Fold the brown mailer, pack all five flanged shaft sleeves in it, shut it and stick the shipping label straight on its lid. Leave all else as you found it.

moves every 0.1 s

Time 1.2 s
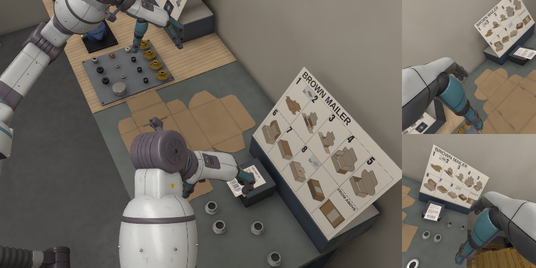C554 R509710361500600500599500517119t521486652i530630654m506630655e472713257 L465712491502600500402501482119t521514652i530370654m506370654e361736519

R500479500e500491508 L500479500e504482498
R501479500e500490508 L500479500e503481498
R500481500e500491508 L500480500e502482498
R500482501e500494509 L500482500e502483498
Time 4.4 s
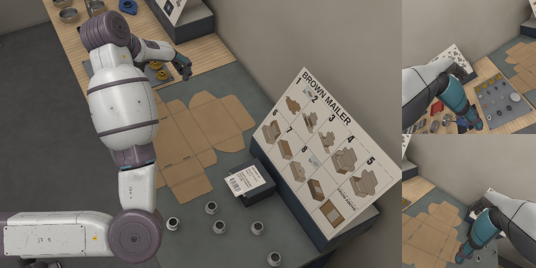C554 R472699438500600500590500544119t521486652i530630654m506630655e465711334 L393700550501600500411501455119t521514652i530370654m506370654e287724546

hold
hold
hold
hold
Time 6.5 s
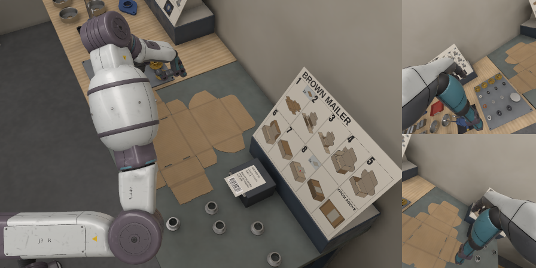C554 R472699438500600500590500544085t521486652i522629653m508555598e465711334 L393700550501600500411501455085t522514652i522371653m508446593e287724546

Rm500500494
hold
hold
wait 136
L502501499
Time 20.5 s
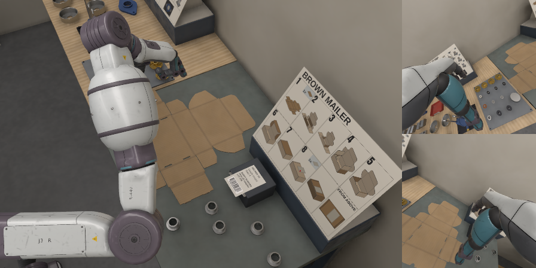C554 R472699438500600500590500544085t521486652i522629653m508555593e465711334 L393700550501600500411501455085t522514652i522371653m508446593e287724546

L507506495
L515512489501501500500e506502500
L524519482502501500500e508502501
L531524474502502500500e513504501
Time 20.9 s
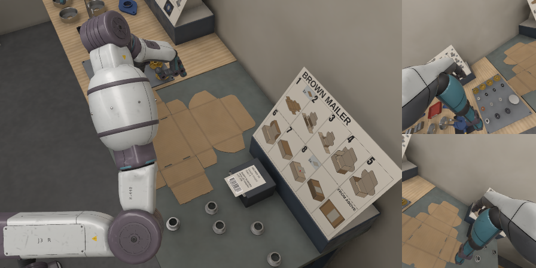C554 R472699438500600500590500544085t521486652i522629653m508555593e465711334 L399705545500600501410501456085t522514652i522371653m508446593e290725546

L537530466502503499500e518507500
L540534458502504498500e520507499
L540540450503505498500e521507499
L539542443502506498500e521507500
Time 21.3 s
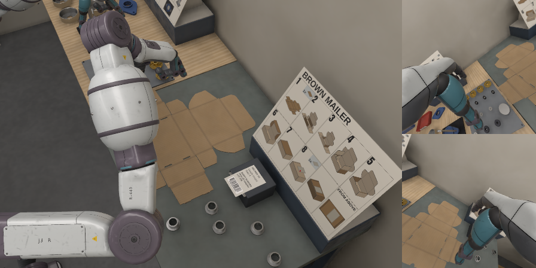C554 R472699438500600500590500544085t521486652i522629653m508555593e465711334 L416720527502600505408503461085t522514652i522371653m508446593e299728545

L536543438501507497500e523506499
L531543434501508497500e524507498
L524541432500509496500e522506497
L517539433499510496500e519505497
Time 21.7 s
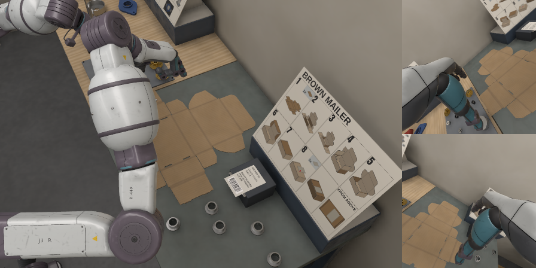C554 R472699438500600500590500544085t521486652i522629653m508555593e465710334 L429738499506600507404507472085t522514652i522371653m508446593e310730544

L510536437498510497500e518504497
L505531443497509498500e516503498
L502525452497507498500e513502498
L499519463497506498500e510501497
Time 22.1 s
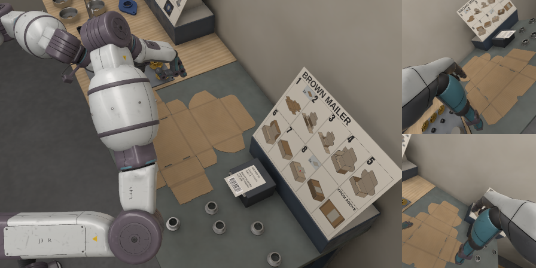C554 R472699438500600500590501544085t521486652i522629653m508555593e465711334 L432752474509599504402510484085t522514652i522371653m508446593e318732543

L498513474498505499500e505502499
L498507486e503501499
L499502495
L500501499
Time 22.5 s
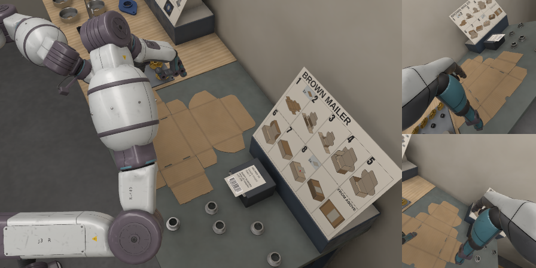C554 R472699438500600500590500544085t521486652i522629653m508555593e465710334 L431756466510599502401510488085t522514652i522371653m508446593e320732542

hold
hold
hold
hold
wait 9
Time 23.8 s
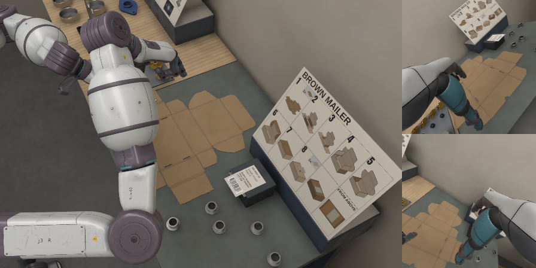C554 R472699438500600500590500544085t521486652i522629653m508555593e465711334 L431756466510599502401510488085t522514652i522371653m508446593e320732542

R501513501500495500500t500501500i499493502e501499484 L501511497500499499500t500499500i500508502
R503527501500489500500t500504501i500488502e501497467 L502523493500498498500t500496501i500512502
R505537500500485500500t500507501i500486501e499504465 L504535488500498498500t500493501i500513501
R505541500501482500500t500510501i500488500e497518470 L505542485500497497500t500491501i500511500
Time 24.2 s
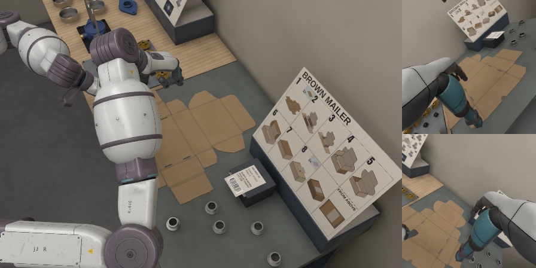C554 R473711438500600499581500559073t522492653i522615654m508555593e464710324 L432767462513599502402513485073t522508653i522384654m508446593e321738541

R505545500501481501500t500511501i500490500e496528474 L505547484500496497500t500489500i500510500
R505545501501482501500t500511500i500490500e496531477 L504548485501496497500t500489500i500511500
R505543501501482500500t500511500i500489494e494533483 L504548487501497497500t500489500i500511494
R505543501501481500500t500511500i501489488e493535486 L503547489500498498500t500489500i501511488
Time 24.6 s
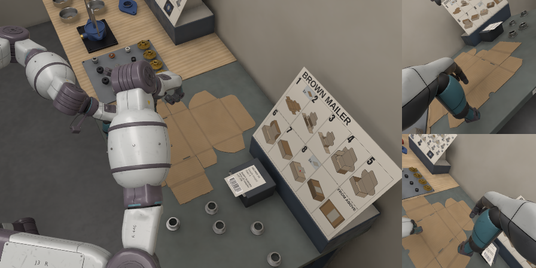C554 R475730438500600499561500579052t522506653i522601651m508555593e462723315 L434788456516599503403516480052t522495653i522399651m508446593e322751536

R504541501501481500500t500509498i502490484e492531486 L501539494t500490498i502509484
R504543501500482501500t501510491i503492486e492528487 L499532497t500490492i501503492
R504541501500482500500t502511484i502497492e493522488 L500521500t502489484i502503493
R505543502501482500500t502510482i501498497 L501522501t503488486i500501500
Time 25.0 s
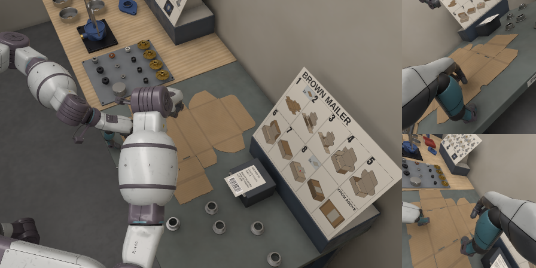C554 R476748439501600499536500593033t524520642i525592635m508555593e459735310 L433799455515599502403515480034t522480641i524406638m508446593e321756534

R508543502501482501500t501504490 L503516501501499498500t502490499i502508494m500500498
R507543502500482501500t500504494 Lt501490504i502513494m500501496
R505543501500482500500t499503501i500496499m500500499 Lt501487504i503516492
R504543502500482500500t500500499i499500500m501500500 L502508502t501506498i499494501m500500502
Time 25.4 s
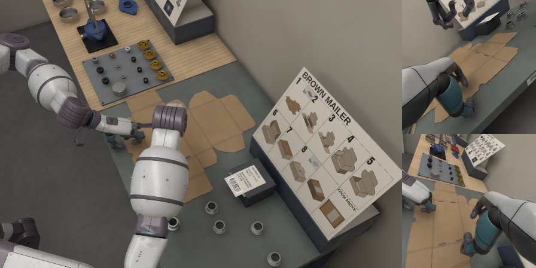C554 R478766439500600500509500600026t524525635i525589634m508555593e456744308 L433800455516599503404516480013t522466640i527420631m508447590e321758533

R506544503500482500500t500499501i500499500 L503508502t502509493m500499503
R506544503500482500500t501504498i501496499m500499498 Lt503514493
R505541502500482501500t500500499i500501501m500499500e496513508 Lt502512495
R505537502500482500500t500501499m500500501e497510511 Lt503509496
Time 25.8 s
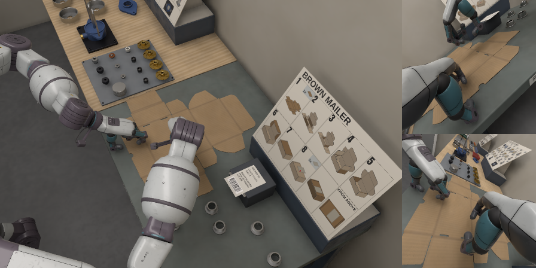C554 R481785440500600500481500598024t524526633i525588635m509554592e454751311 L434801455517599503404517480031t525478632i524407635m508446593e321759533

R506535503500482500500i499503501e497511515
R506535504500483500500e497512517 Lt502503498
R505532503500489500500e497511512 Lt502503498
R502529501500495500500t500499500i500502500e496510506 Lt502502498
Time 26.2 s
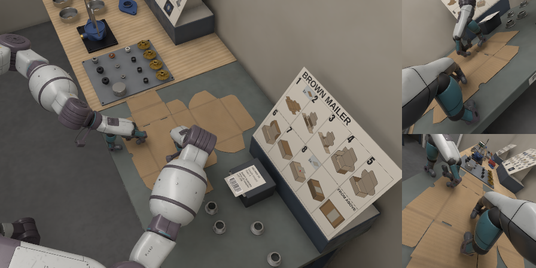C554 R483799441499600500461500592026t524526633i525590635m509555593e453756317 L434801455517599503404517480032t526479631i524407635m508446593e320758533

R501521500t500497501i500503501 Lt502502498
R500512500 Lt502501498
R500508500i499503502 Lt502501499
Rt500497502i499504503
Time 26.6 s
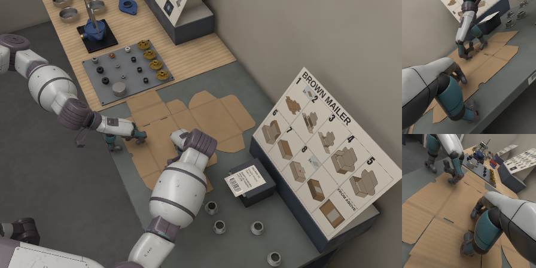C554 R483802441500600501461499592027t524525634i525590635m509555593e452758318 L434801455517599503404517480031t528478631i524407635m508446593e320758533

hold
Rt500497502i499505503 Lt502501499
Ri498506503 Lt502501500
Rt500496503i498507504 L501504501
L501506501
Rt500495502i498508504 Lt501500500
Rt500495502i498508504
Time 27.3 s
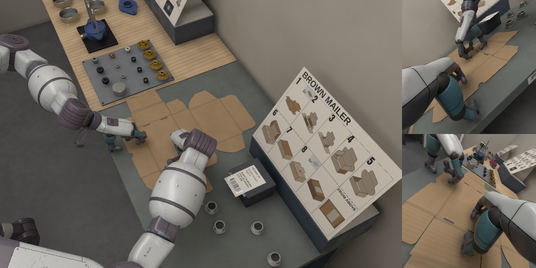C554 R483802441500600501461499592028t524524635i524591636m509555593e452758318 L434801455517599503404517480030t530477631i524407635m508446593e320759533

Rt500494502i498509504 Lt501501501
hold
Rt501495502i498510504 L503505501
Ri498510503 L506502504t500501501
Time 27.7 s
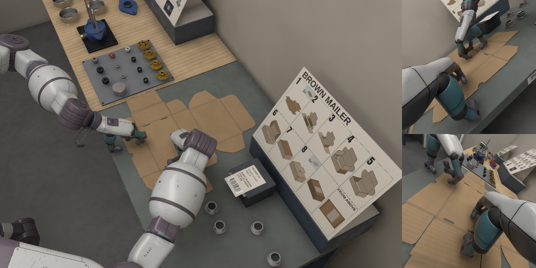C554 R483802441500600501461499592030t523523635i524592637m509555593e452758318 L434801455516599503403517480031t530477631i524407635m508446593e320758533

Rt501496501i498510503 L510500507t499500501
Ri498510503 L511499507
Ri498510503 L509499505t497499501
L506496503t495499501
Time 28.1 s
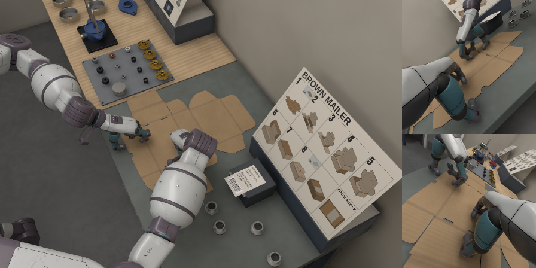C554 R483802441500600501461499592032t524522635i524595637m509555593e452758318 L437801457517599503404517480031t529478633i524407635m508446593e321758533

L504491503t495498501
L504487503t495498500e504491504
Ri499506503 L505484504
Rt500498501i499505503 L508481504t499500500
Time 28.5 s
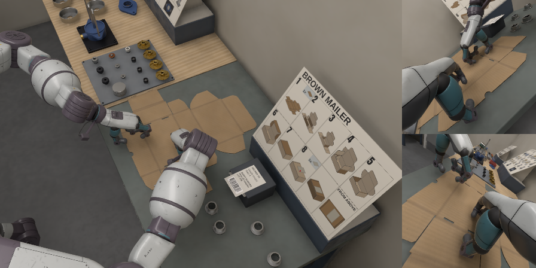C554 R483802442500600502461498592033t524522635i524596637m509555593e452758318 L439794458517598503404518480029t523476634i524407635m508446593e323755534

L511478505t501500500
Ri499504503 L514480507
L515482509
Ri499503503 L504484503
